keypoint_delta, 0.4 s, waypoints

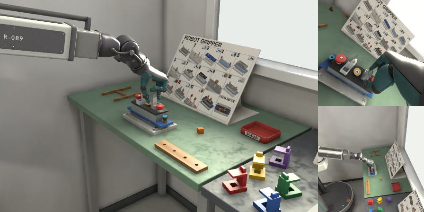R -18 418 1103, 2 100 2, 80 -2 60, 13, tips 15 25 122, 15 72 123, 6 35 81, -8 29 73, -18 31 66. Base. Camera 529, 0 38 93, 100 0 0

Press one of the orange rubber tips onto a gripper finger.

R500473500503499502496500496t500500500i500499500m500501505r500501504l500501504
